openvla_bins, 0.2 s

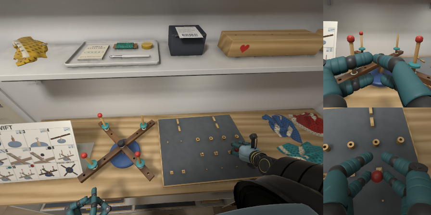R 376 192 663, 2 -5 100, 100 1 -2, 11, tips 19 -14 131, 19 14 131, -19 16 132, -19 -16 132. L -233 292 458, 3 -82 57, 100 2 -2, 0, tips 1 0 133, 19 -13 105, -19 -13 106, -19 13 105. Base. Head -24 46. Camera 724, 0 -70 -72

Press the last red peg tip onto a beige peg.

103 120 130 128 121 120 26 128 128 128 128 128 128 128 128 128 128 129 128 128 128 128 128 128 128 1 128 128 128 128 128 128 128 128 128 128 128 128 128 128 128 128 128
